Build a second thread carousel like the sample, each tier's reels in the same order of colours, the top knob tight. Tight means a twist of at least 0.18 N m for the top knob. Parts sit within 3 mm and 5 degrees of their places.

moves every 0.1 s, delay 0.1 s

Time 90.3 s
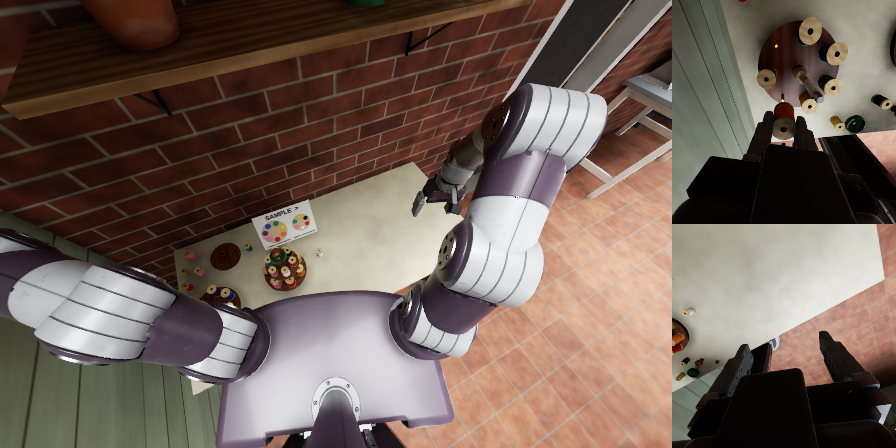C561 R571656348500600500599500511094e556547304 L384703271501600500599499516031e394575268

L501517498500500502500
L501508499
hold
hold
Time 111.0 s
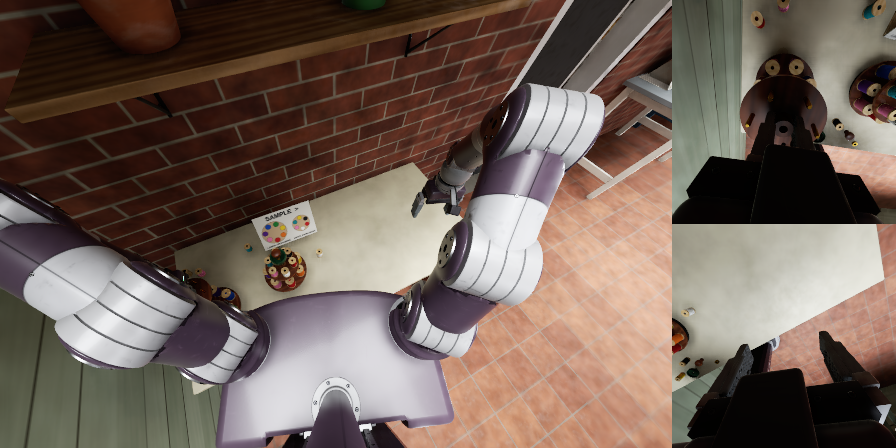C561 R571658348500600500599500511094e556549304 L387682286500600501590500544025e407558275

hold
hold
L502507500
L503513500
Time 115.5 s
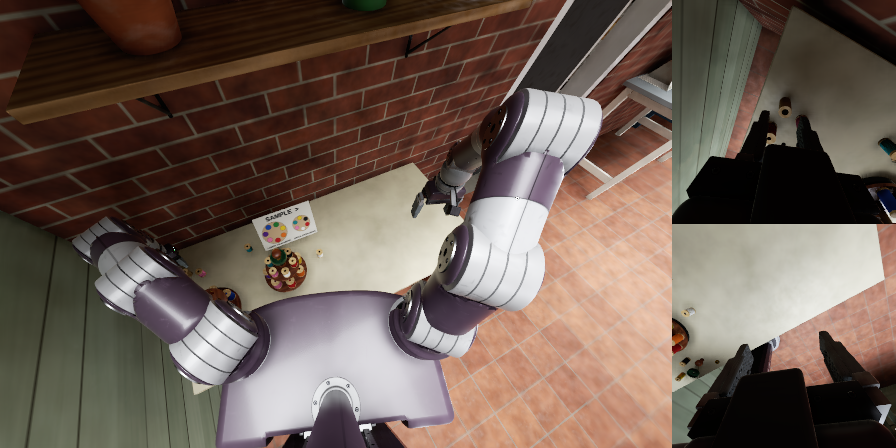C561 R571658348500600500599500511094e556550303 L346722322500600500577500564040e384612296

hold
hold
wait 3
L501498499
hold
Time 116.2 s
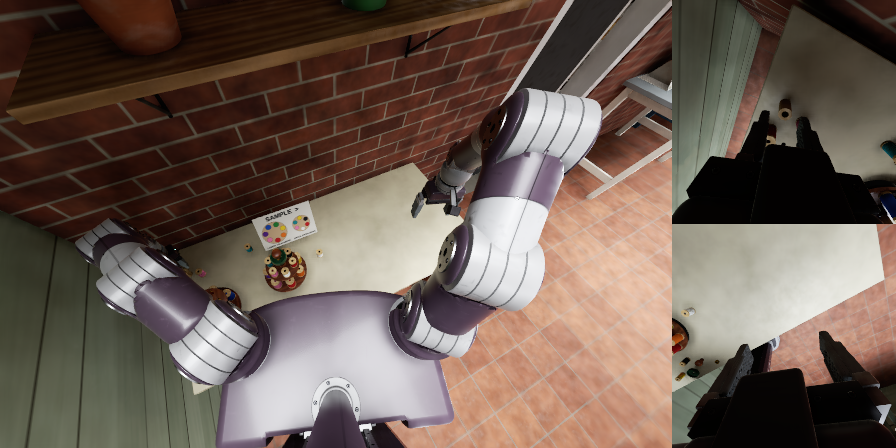C561 R571658348500600500599500511094e556550303 L346722322500600501577500564040e384612296

hold
hold
L502503500
L502509500
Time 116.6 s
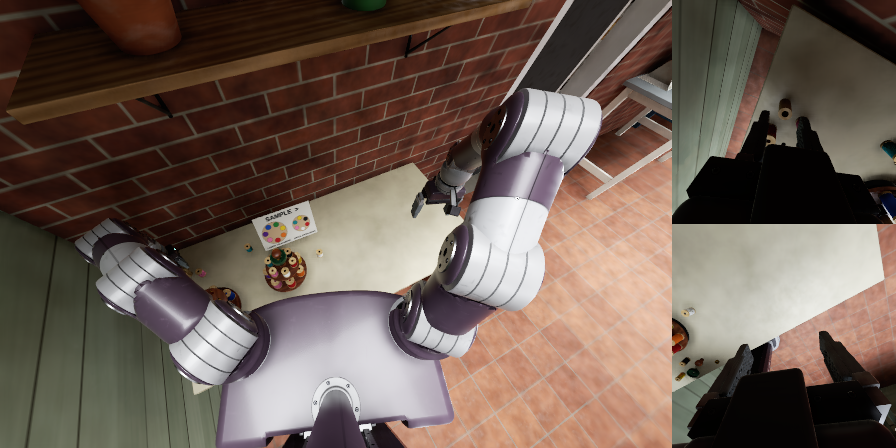C561 R571658348500600500599500511094e556550303 L346724322500600501577500563040e384613296

L502517500
L501522500
L502519500
L502512500
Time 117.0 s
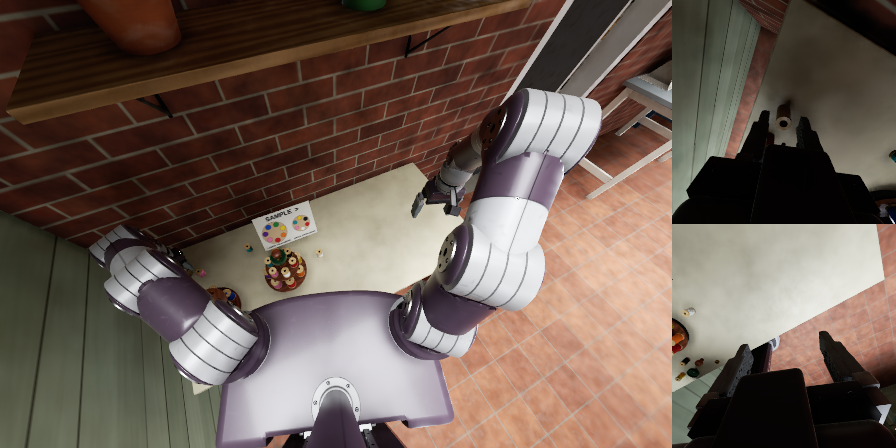C561 R571658348500600500599500511094e556550303 L347732322500600501577500563040e384621296

L502505499
hold
hold
L500499500500500500479
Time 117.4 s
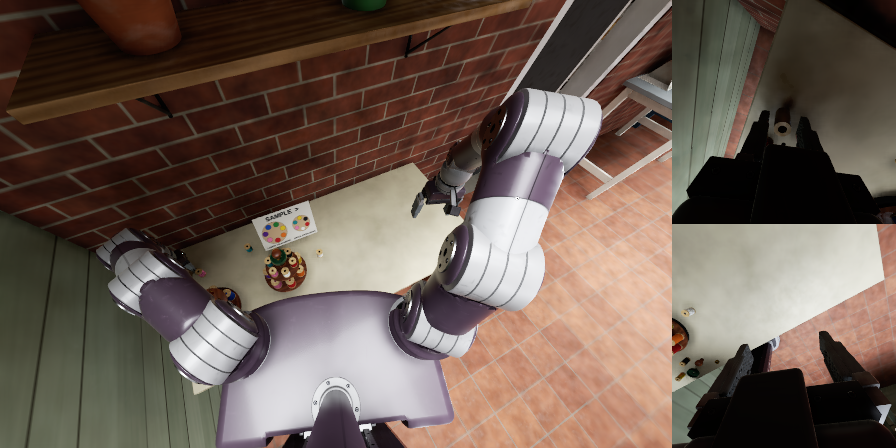C561 R571658348500600500599500511094e556550303 L347733322500600501577500564038e384622296

L500499500
hold
hold
L501499499500500500490
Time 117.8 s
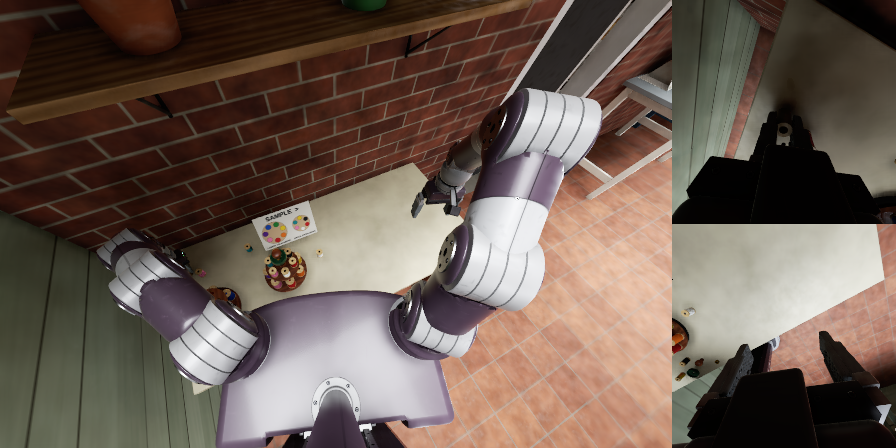C561 R571658348500600500599500511094e556550303 L347733322500600500577500563021e384623296

hold
L501498500
L501493500
L501486500
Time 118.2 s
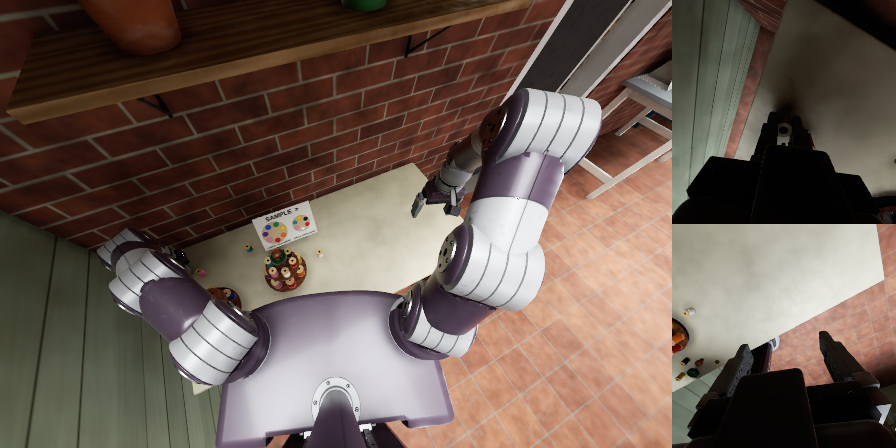C561 R571658348500600500599500511094e556550303 L347731323500600500577500563020e385622296

L501475499
L502469499
L501472499
L501481499
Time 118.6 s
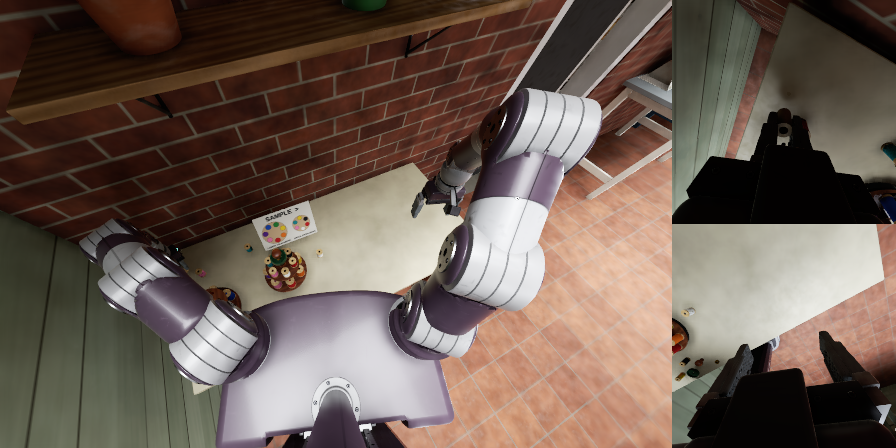C561 R571658348500600500599500511094e556550303 L347721323500600501577500563020e384611297

L501491500
L501497500
hold
hold
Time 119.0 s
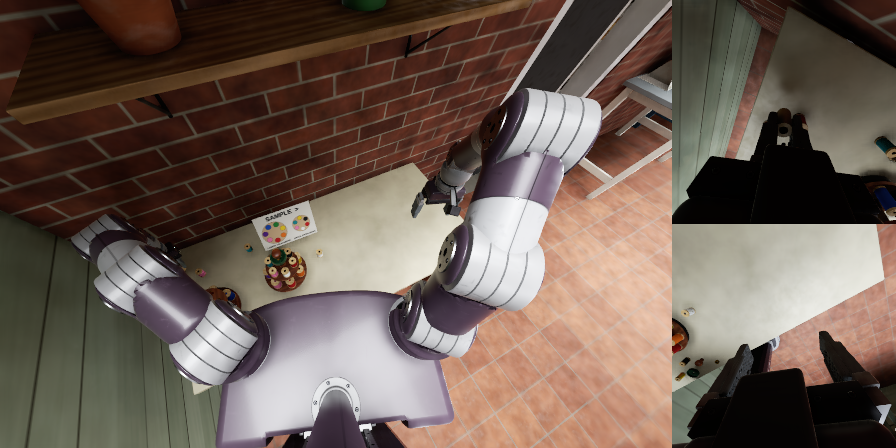C561 R571658348500600500599500511094e556550303 L347719323500600500577500563020e385609297

L503495496
L507491493
L513485488
L520479482
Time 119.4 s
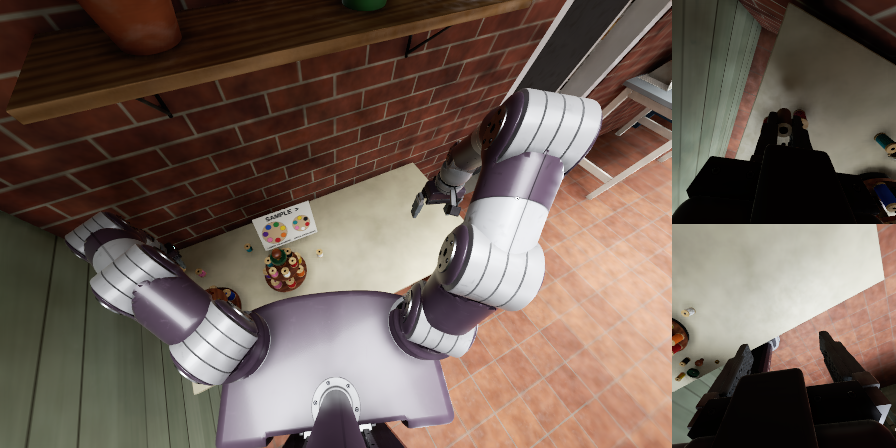C561 R571658348500600500599500511094e556550303 L350716320500600501577500563020e385603296

L526473476
L530469472
L531466470
L532465470
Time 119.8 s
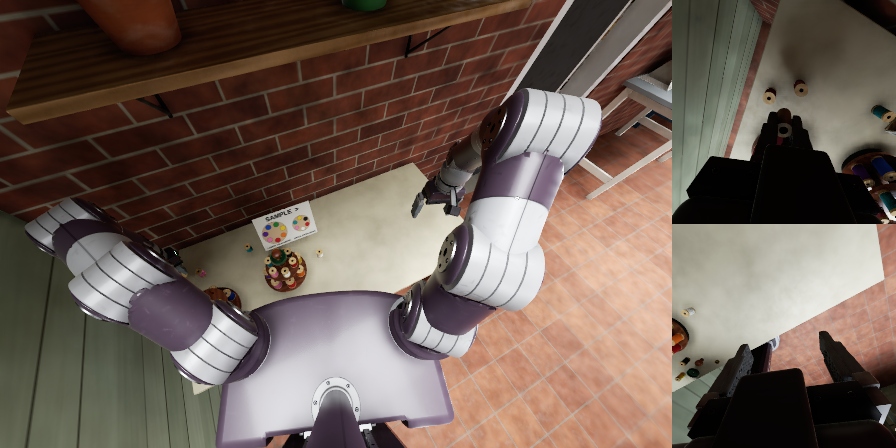C561 R571658348500600500599500511094e556550303 L361704310499600501577500564020e390585291

L533466470
L533466470
L533465470
L533465470
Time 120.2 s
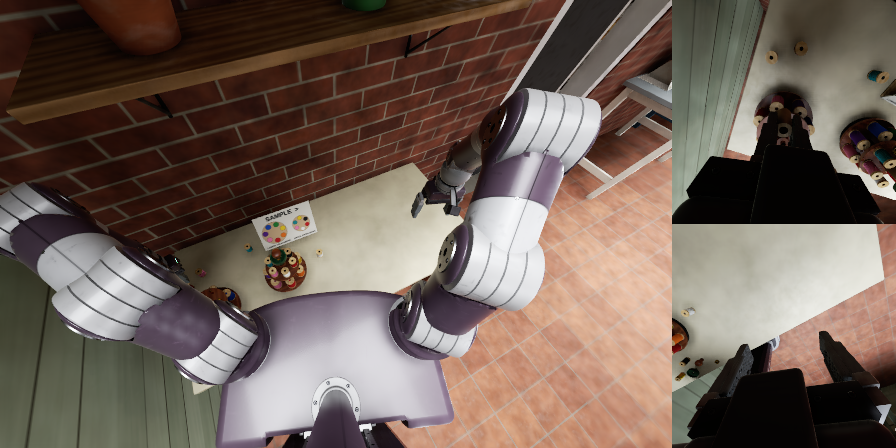C561 R571658348500600500599500511094e556550304 L375689297499600501577500564020e399567283

L530468473
L526473477
L520484482
L514496487
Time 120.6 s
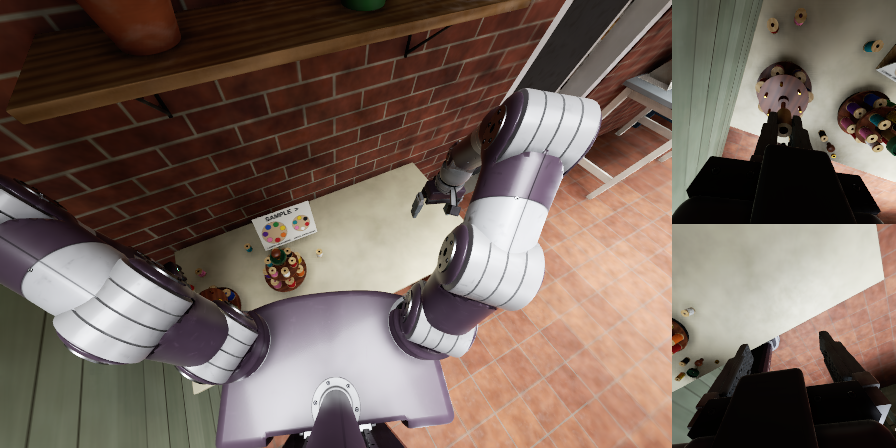C561 R570658348500600500599500511094e555550304 L387678288500600501577500564020e408556276

L508505492
L503508496
L500506498
hold
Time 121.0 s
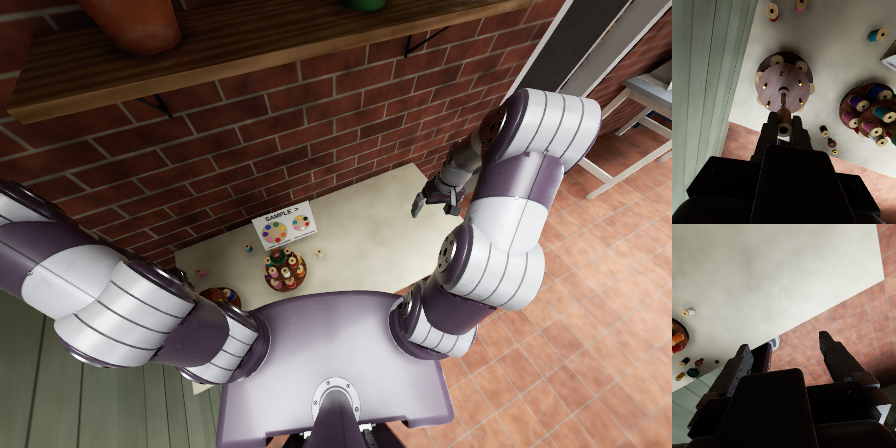C561 R571658348500600500599500511094e556550304 L388681286500600500577500563020e407557275

hold
hold
L501506499
L500513500
L499512500
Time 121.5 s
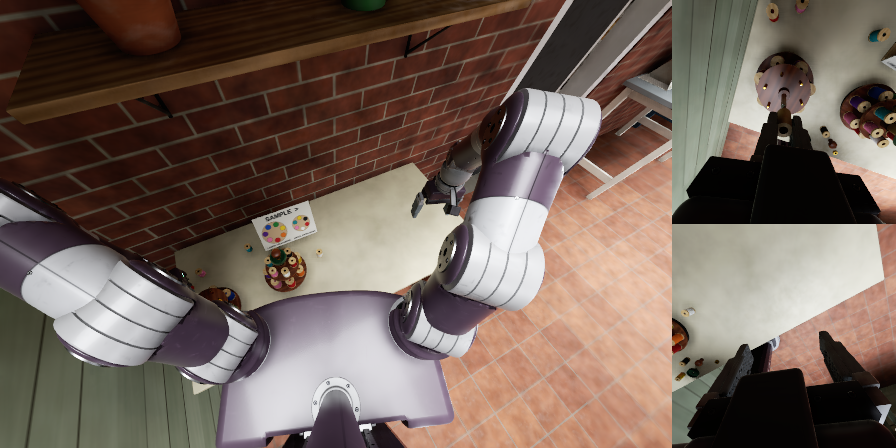C561 R570658348500600500599500511094e555550304 L388683286500600500577500563020e405560277

L500507499
L501504499
L501503498
hold
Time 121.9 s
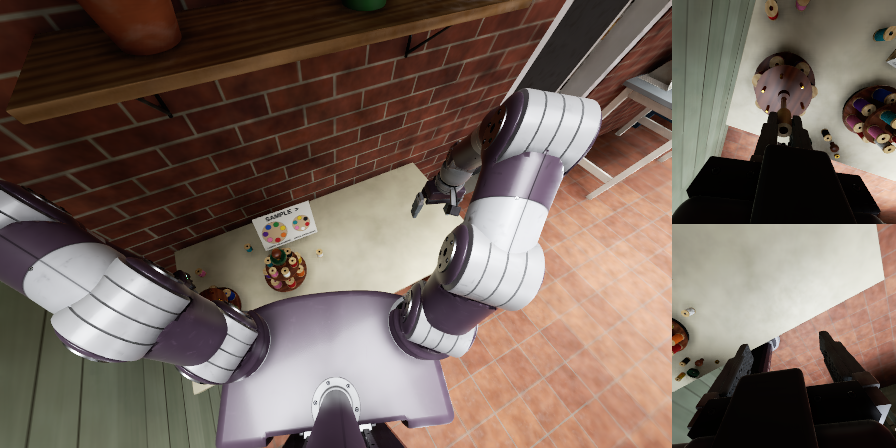C561 R571658348500600500599500511094e556550304 L388687286500600500577500563020e404562277

L500500499
hold
hold
L501505499
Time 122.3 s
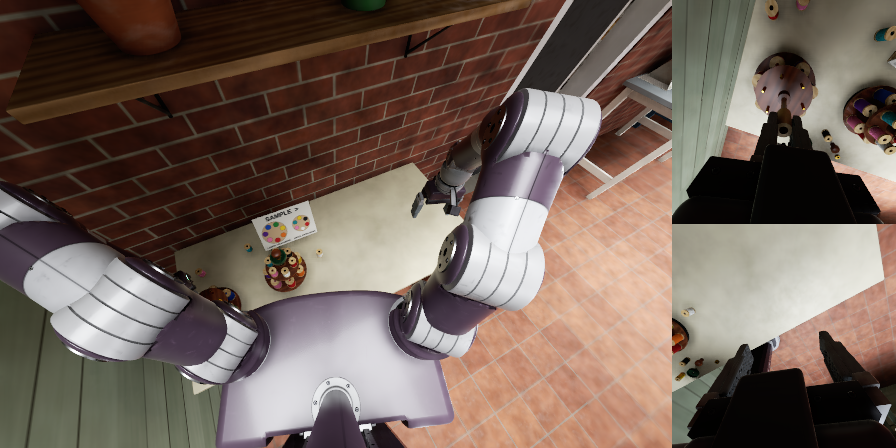C561 R571658348500600500599500511094e556550304 L388687286500600500577500563020e403562277

L501512498
L501520498
L501525499
L501523499
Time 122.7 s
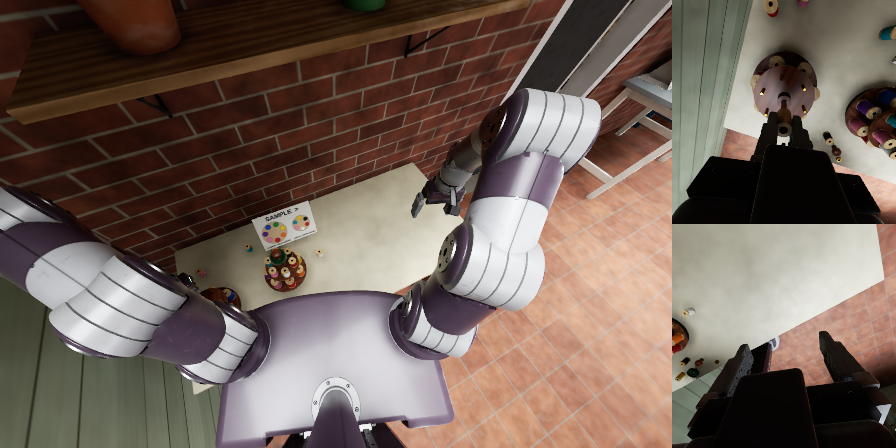C561 R571658348500600500599500511094e556550304 L388694286500600500577500563020e399569280

L501518499
L500513499
L501510499500500501514
L501505499
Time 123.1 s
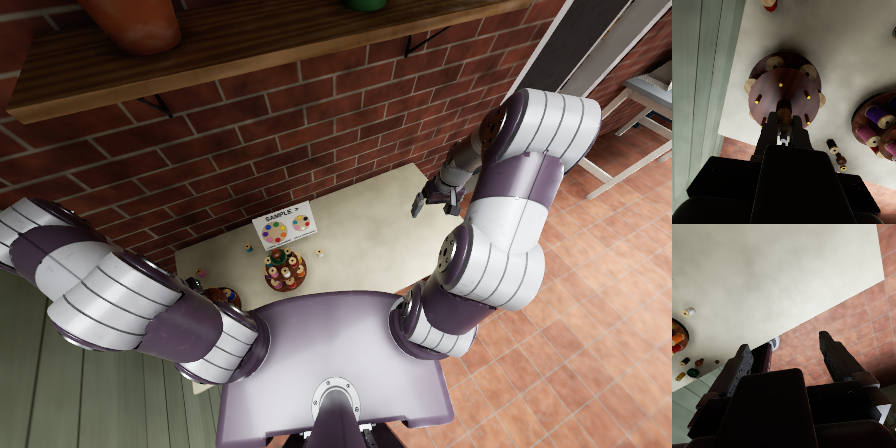C561 R571658348500600500599500511094e556550304 L388702286500600500577500564024e397575281

hold
L500499500
Re499500500 L500498500e506500496
L500494499e507496494
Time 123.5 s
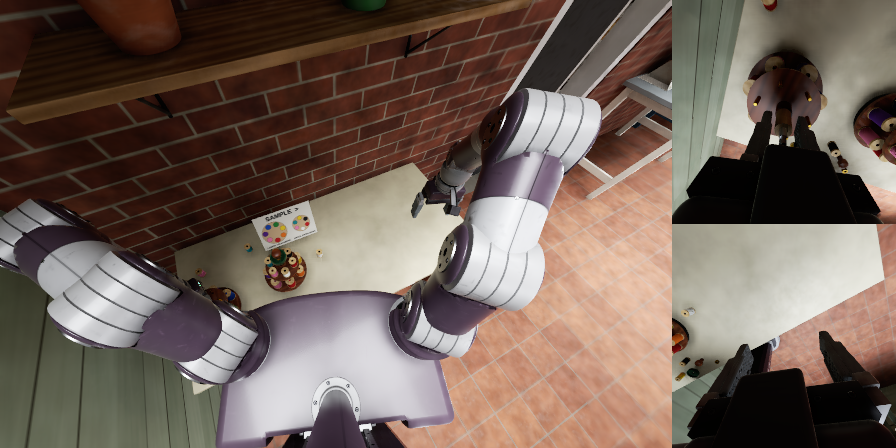C561 R571658348500600500599500511094e556550304 L388702286500600500577500563034e397576281

Re500500501 L500487499e503489497
L496478502500500500500
L491474505500501499505
L479480512500503500500
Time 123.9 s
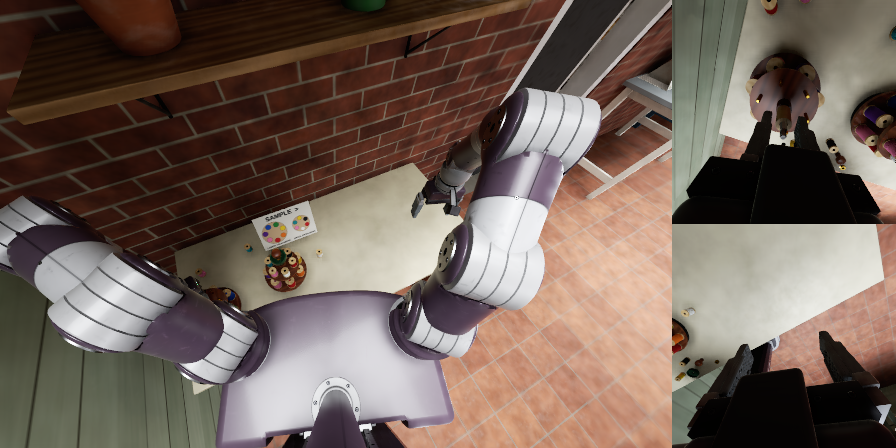C561 R571659348500600500599500511094e556550304 L387696287500600500578500563034e400569279

L467490520500505500508
L458501526500507500500
L453510528500508500500
L454520527500508500500
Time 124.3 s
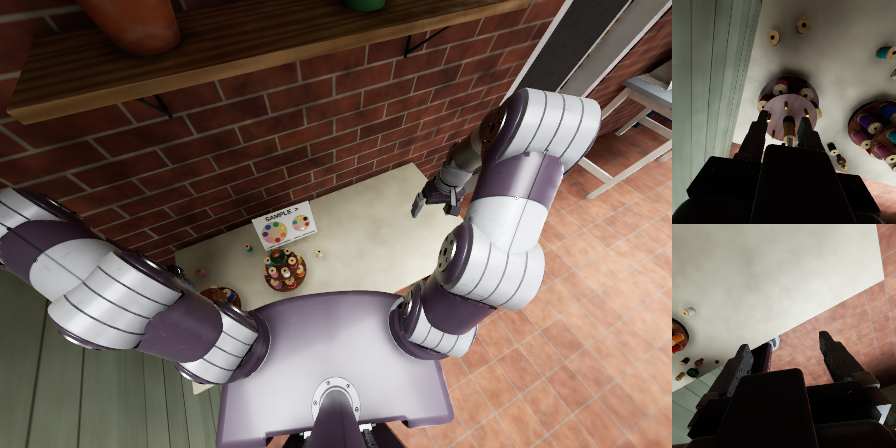C561 R570659348500600500599500511094e555550304 L372693296500600500582500557043e394573283

L459528525501508500500
Re500501500 L468538521501506501500e476543516
L477544516501504502500
L487544509501503501500
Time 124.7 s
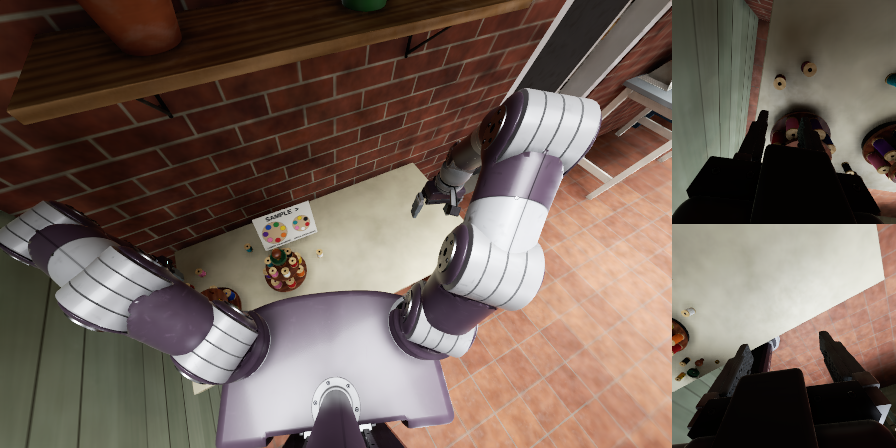C561 R571659348500600500599500511094e556550303 L356707306501600500588499548043e385592289

L494538503
L498527500
L500516499
L501507499
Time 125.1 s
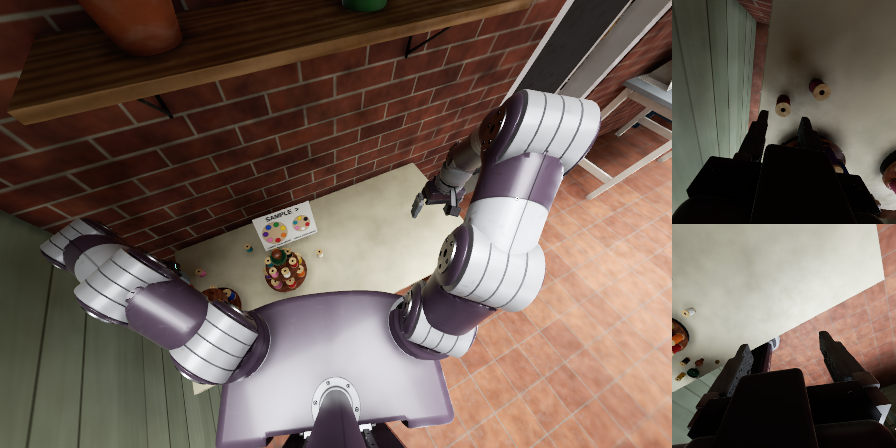C561 R571659348500600500599500511094e556550303 L353722307501600500589499546043e382604290

L501501499500500501500
L501499500
hold
L501500499
